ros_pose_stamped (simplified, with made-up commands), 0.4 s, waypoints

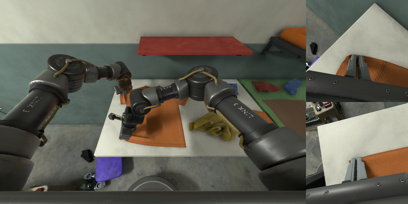R 390 171 819, 0 44 -90, 100 1 0, 4. L 727 222 820, 46 26 -85, 49 -87 0, 7. Base. Head 0 49. Camera 129 0 1392, 66 0 -75, 0 -100 0
right_pose: {position: {x: 0.3901, y: 0.1714, z: 0.8191}, orientation: {x: -0.685, y: -0.693, z: -0.159, w: 0.159}}
right_gripper: {position: 0.0037}
left_pose: {position: {x: 0.7269, y: 0.2219, z: 0.8205}, orientation: {x: -0.931, y: -0.242, z: -0.264, w: 0.069}}
left_gripper: {position: 0.0068}
base: {forward: 0.0000, left: 0.0000, turn_left: 0.000}
head: {pan: -0.002, tilt: 0.850}

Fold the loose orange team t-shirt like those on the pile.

right_pose: {position: {x: 0.3900, y: 0.1690, z: 0.8326}, orientation: {x: -0.685, y: -0.693, z: -0.159, w: 0.159}}
right_gripper: {position: 0.0020}
left_pose: {position: {x: 0.7278, y: 0.2193, z: 0.8379}, orientation: {x: -0.931, y: -0.242, z: -0.264, w: 0.069}}
left_gripper: {position: 0.0019}
